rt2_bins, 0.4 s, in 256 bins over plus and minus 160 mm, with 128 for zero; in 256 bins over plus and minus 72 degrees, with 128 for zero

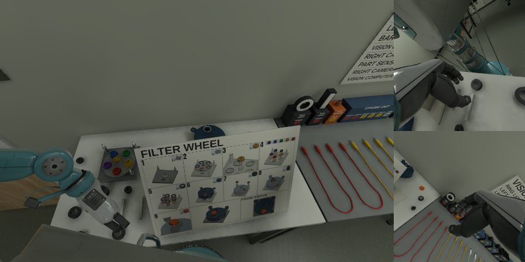R 471 -438 343, 0 0 -100, 92 39 0, 34, tips 15 22 124, 24 71 125, 6 71 125. L 193 266 70, 0 1 -100, 38 92 1, 44, tips 15 -17 124, 24 -76 126, 6 -77 125. Base. Head 10 52. Camera 121 13 620, 60 11 -79, 18 -98 0

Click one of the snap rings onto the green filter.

0 128 128 128 128 128 128 164 128 128 128 128 128 128 128 128 128 110 125 117 128 128 126 138 128 128 128 128 128 128 128 128 128 128 128 128 128 128
